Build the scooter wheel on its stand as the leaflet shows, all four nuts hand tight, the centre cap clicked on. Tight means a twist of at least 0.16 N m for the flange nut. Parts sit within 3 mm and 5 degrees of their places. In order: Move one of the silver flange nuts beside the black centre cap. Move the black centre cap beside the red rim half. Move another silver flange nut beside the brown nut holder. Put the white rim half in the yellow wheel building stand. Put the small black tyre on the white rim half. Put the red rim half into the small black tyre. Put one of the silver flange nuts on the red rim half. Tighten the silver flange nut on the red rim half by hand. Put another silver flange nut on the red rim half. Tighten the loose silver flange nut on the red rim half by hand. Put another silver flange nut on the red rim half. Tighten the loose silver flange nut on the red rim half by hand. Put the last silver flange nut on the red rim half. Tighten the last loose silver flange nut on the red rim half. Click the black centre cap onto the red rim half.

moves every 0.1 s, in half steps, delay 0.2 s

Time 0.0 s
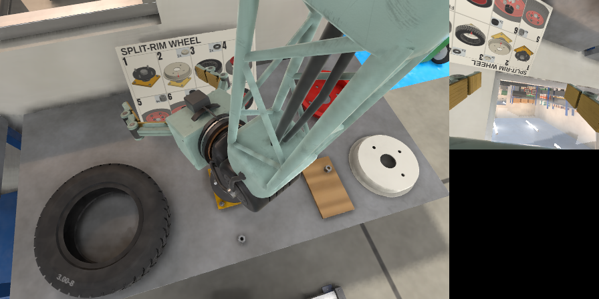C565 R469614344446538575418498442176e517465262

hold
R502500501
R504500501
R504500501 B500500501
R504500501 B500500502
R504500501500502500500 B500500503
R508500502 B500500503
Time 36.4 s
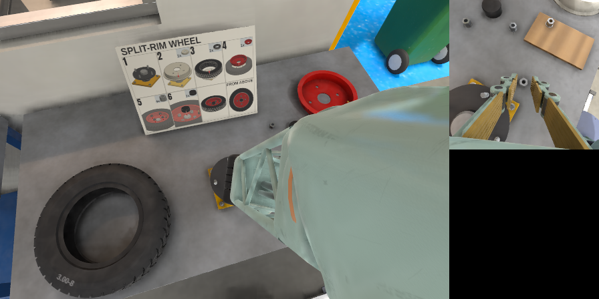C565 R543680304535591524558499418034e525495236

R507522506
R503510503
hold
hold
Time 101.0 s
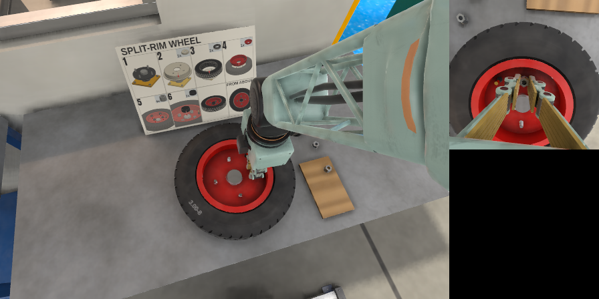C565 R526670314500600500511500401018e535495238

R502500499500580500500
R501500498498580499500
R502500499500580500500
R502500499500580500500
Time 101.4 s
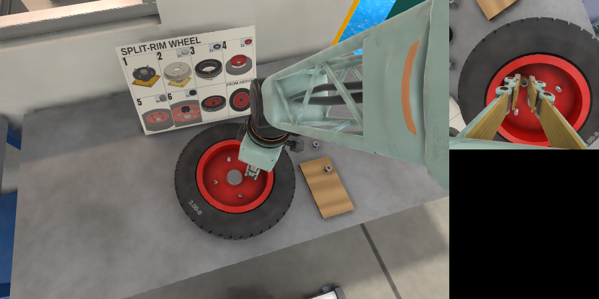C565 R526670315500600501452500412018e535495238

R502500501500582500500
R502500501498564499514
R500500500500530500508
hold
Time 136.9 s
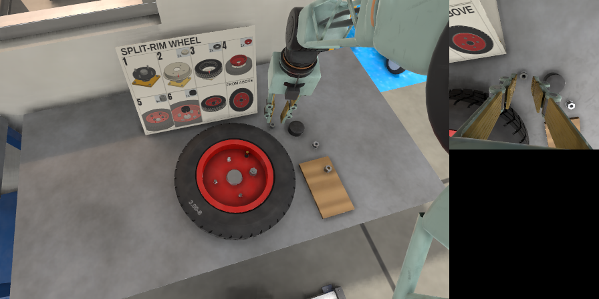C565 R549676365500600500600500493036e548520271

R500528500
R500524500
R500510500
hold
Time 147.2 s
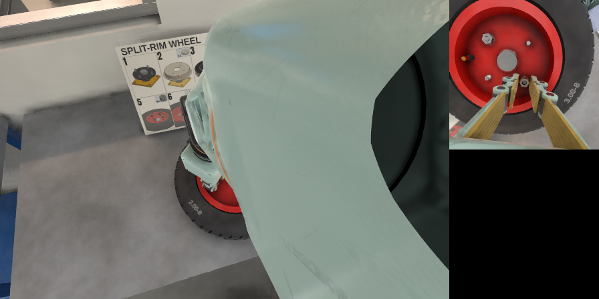C565 R497670307500600500453500412027e520495234

R499500502500420500500
R500500500500420500500
R500500500500420500500
R500500500500420500500
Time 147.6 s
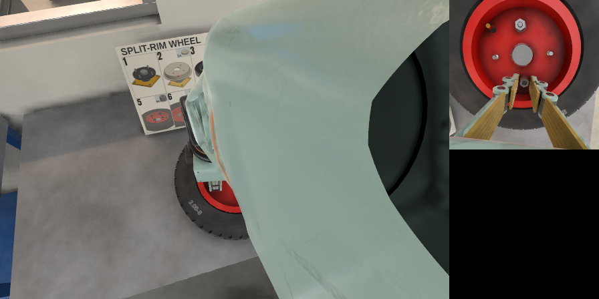C565 R497669307500600500513500401027e520495234

R500500500500420500500
R500500500500420500500
R500500500500420500500
R501500498500420500500
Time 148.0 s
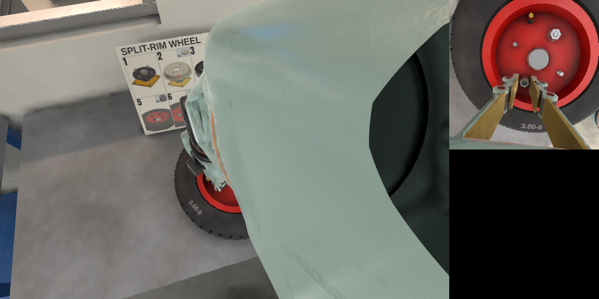C565 R497669307500600500568500427027e520495234

R500500500500420500500
R500500500500420500500
R502500501500420500500
R502500501500420500500
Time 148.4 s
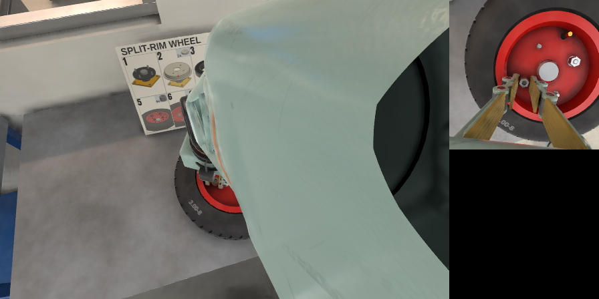C565 R497669307500600500598500480027e520495234

R500500500500420500500
R498500499500420500500
R500500500500420500500
R500500500500420500500
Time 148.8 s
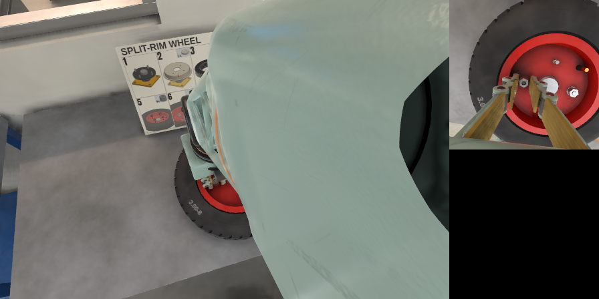C565 R497669307500600500591500541027e521495234

R500500500500420500500
R500500500500420500500
R500500500500420500500
R500500500500420500500
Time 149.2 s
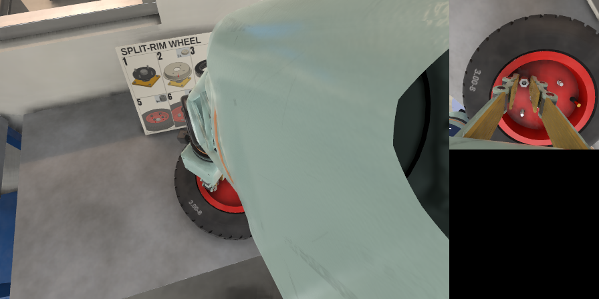C565 R497669307500600500551500586027e521495234

R500500500500420500500
R500500500500420500500
R500500500502420501500
R500500500502420501500
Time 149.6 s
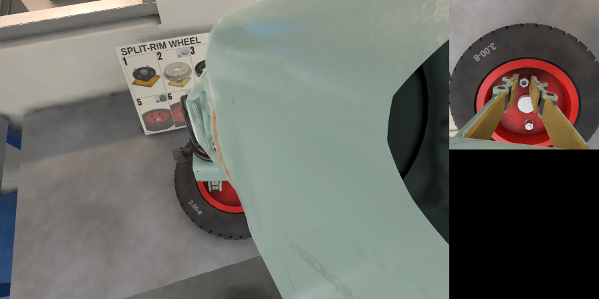C565 R497669307500600500491500600027e520495234

R501500498500420500500
R500500500500420500500
R500500500500422500500
R500500500500446500500
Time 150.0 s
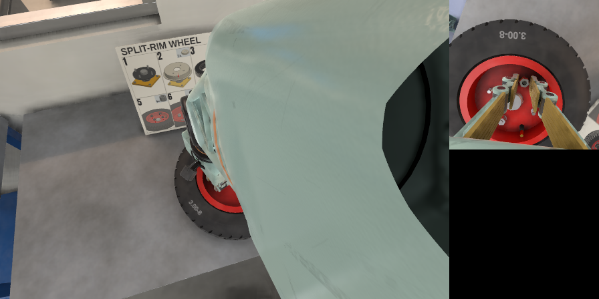C565 R497669307500600500435500576027e520495234

R500500500500478500500
R500500500500496500500
R500500500500500500483
hold
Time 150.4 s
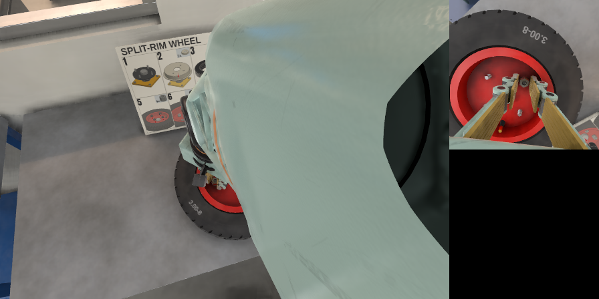C565 R497669307500600500414500551027e520495234

hold
hold
hold
hold
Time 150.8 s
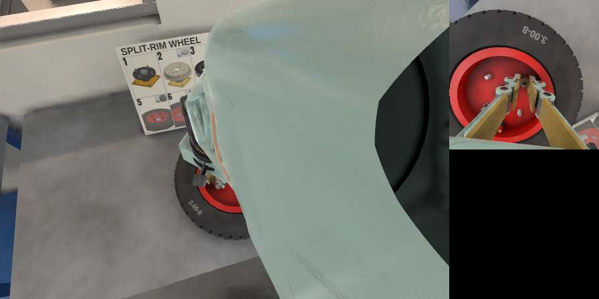C565 R497669307500600500414500551018e520495234

R502500501500536500500
R502500501500570500500
R500500500500580500500
R500500500500580500500
R500500500500580500500
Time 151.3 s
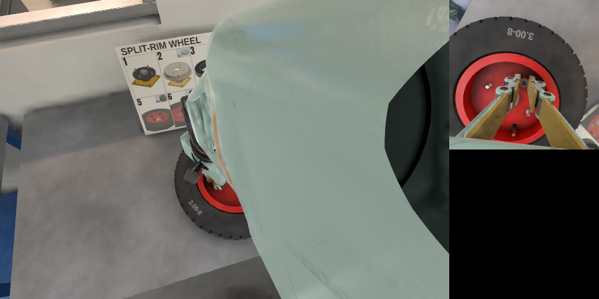C565 R497669307500600500436500576018e521495234

R502500501500580500500
R502500499500580500500
R502500499500580500500
R501500498498580499500
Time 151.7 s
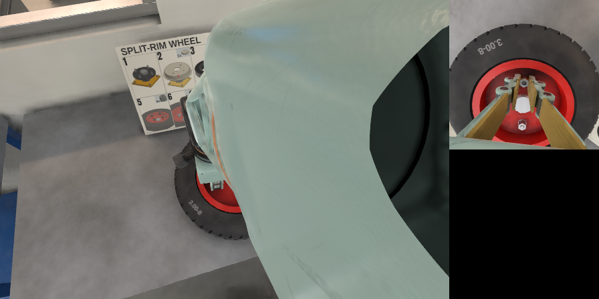C565 R497669307500600500492500600018e520495234

R500500500498580499500
R502500499500582500500
R502500499500582500500
R502500499500580500500
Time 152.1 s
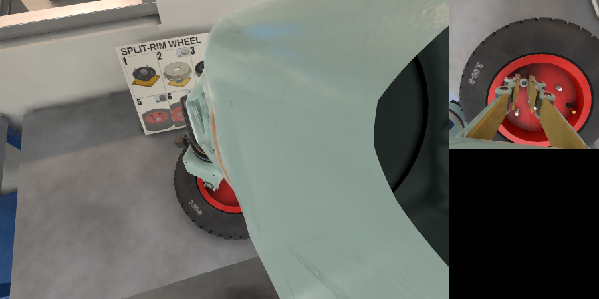C565 R497669307500600500551500586018e520495234

R501500498498580499500
R501500498498580499500
R501500498498580499500
R502500499500580500500
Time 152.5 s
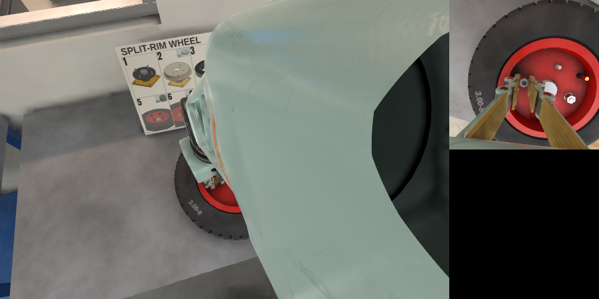C565 R497670307500600500592500540018e520494234

R502500499500580500500
R501500498500580500500
R501500498498580499500
R501500498500580500500
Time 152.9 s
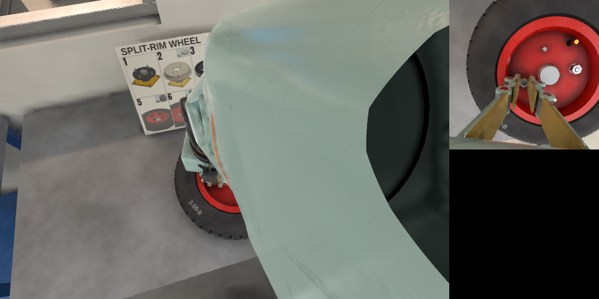C565 R497670307500600500598500479018e520495234

R502500499500580500500
R502500499500580500500
R502500501498580501500
R501500498499580502500
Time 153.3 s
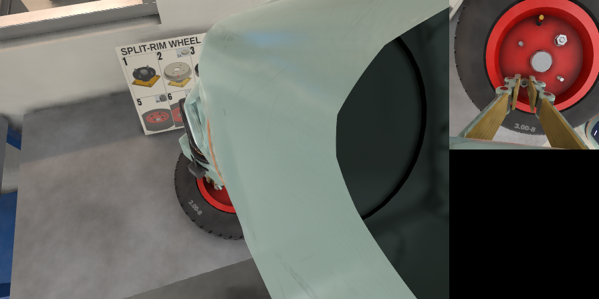C565 R497670307501600501568500427018e520495234

R501500498500582500500
R501500498501580498500
R500500500500580500500
R501500498499580502500
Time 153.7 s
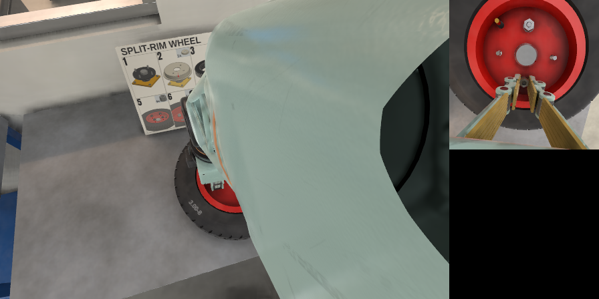C565 R497670307500600500512500401018e520495234

R502500501499580502500
R500500500500580500500
R500500500499580498500
R500500500500580500500
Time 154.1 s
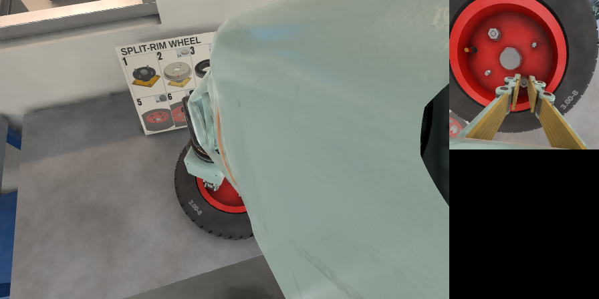C565 R497670307499600500452500412018e521495234

R500500500500570500514
R500500500500540500508
hold
hold
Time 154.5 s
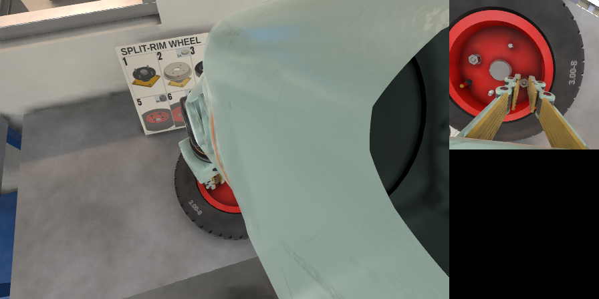C565 R497670307500600500414500450019e520495235

R500502500500488500500
R501500498500458500500
R500500500500430500500
R500500500500420500500
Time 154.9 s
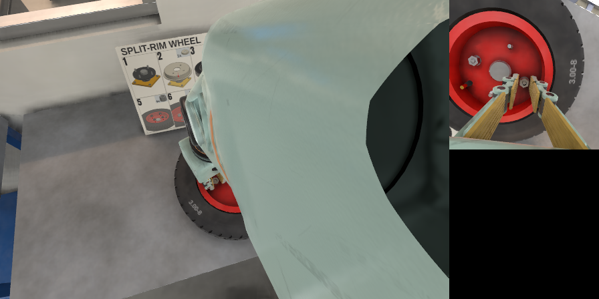C565 R497670307500600500417500445027e520495235

R500500500500420500500
R500500500500420500500
R500500500500420500500
R500500500500420500500
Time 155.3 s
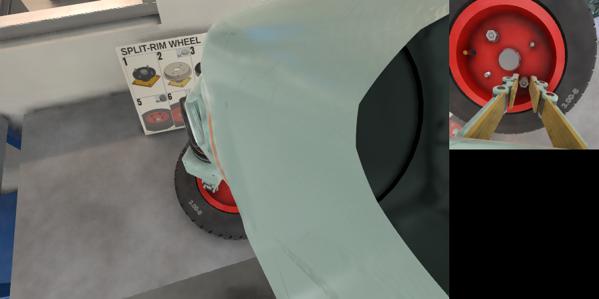C565 R497670307500600500463500407027e520495234

R500500500499420502500
R500500500500420500500
R500500500500420500500
R500500500500420500500
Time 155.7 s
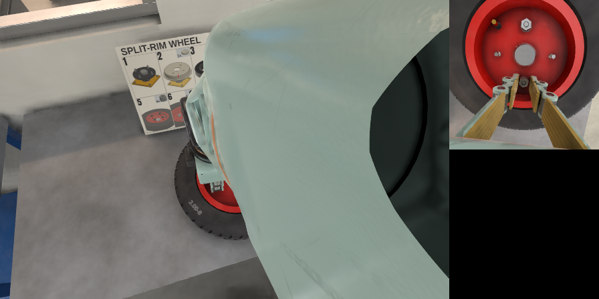C565 R497670307500600500524500403027e520495234

R502500501500420500500
R500500500500420500500
R500500500500420500500
R500500500500420500500
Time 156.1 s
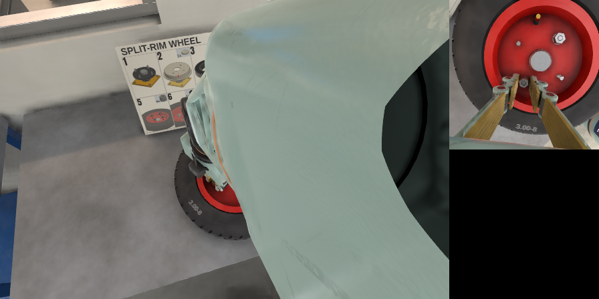C565 R497670307500600500576500435027e520495234

R500500500500420500500
R500500500500420500500
R500500500500420500500
R500500500500420500500
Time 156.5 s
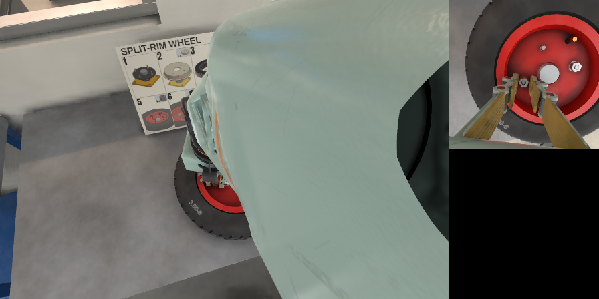C565 R497670307500600500600500491027e521495234

R500500500500420500500
R500500500501420498500
R500500500501420498500
R500500500500420500500
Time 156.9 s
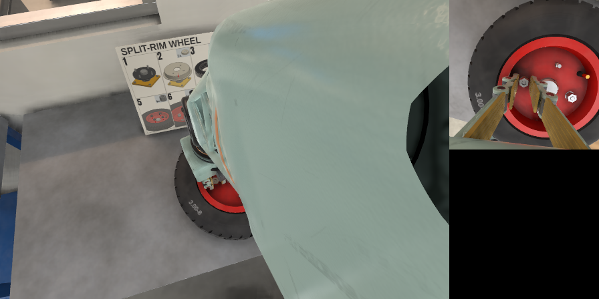C565 R497670307500600500586500550027e521495234

R500500500500420500500
R500500500500420500500
R500500500500420500500
R500500500500420500500
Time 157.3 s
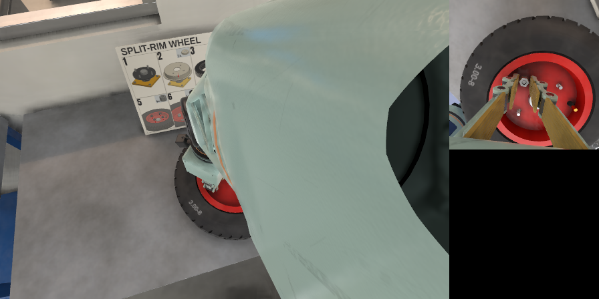C565 R497670307500600500541500591027e520495234

R500500500500420500500
R500502500500420500500
R500500500500420500500
R500498500500420500500
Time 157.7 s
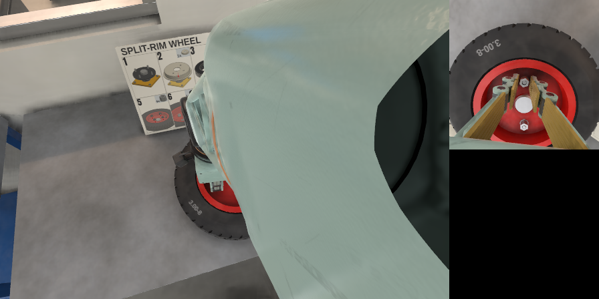C565 R497670307500600500480500598027e520495234

R500500500500420500500
R500500500500420500500
R500500500500436500500
R500500500500468500500
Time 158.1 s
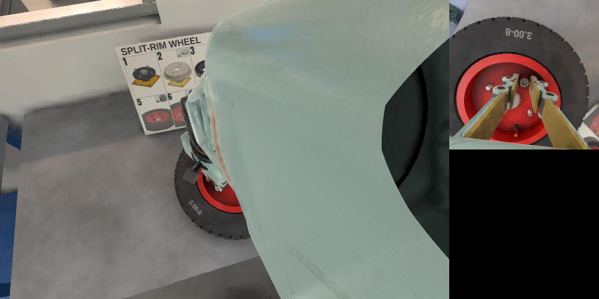C565 R497670307500600500427500569027e520495234

R500500500500492500500
hold
R500500500500502500483
hold
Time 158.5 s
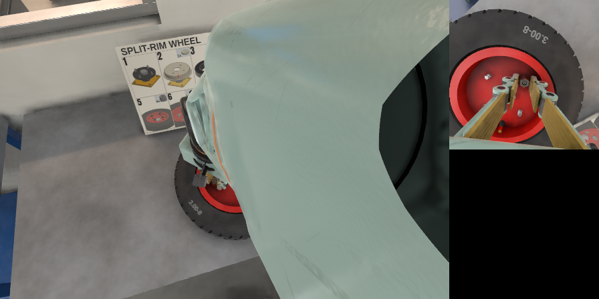C565 R497670307500600500414500550027e520495234

hold
hold
hold
hold
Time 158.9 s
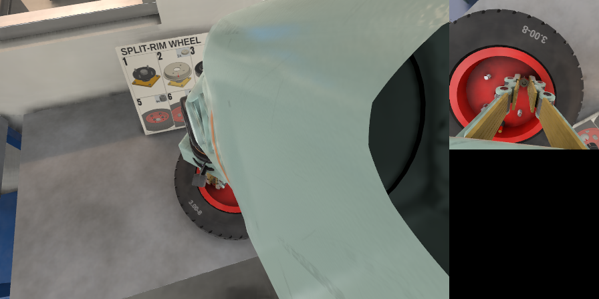C565 R497670307500600500414500551018e520495234

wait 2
R501500498500534500500
R501500498500568500500
R501500498500580500500
R501500498500582500500
R501500498500582500500
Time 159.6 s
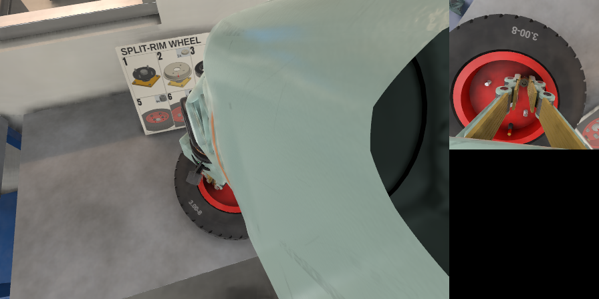C565 R497670307500600500429500571018e520495234

R501500498500582500500
R500500500500582500500
R500500500500582500500
R500500500499580502500
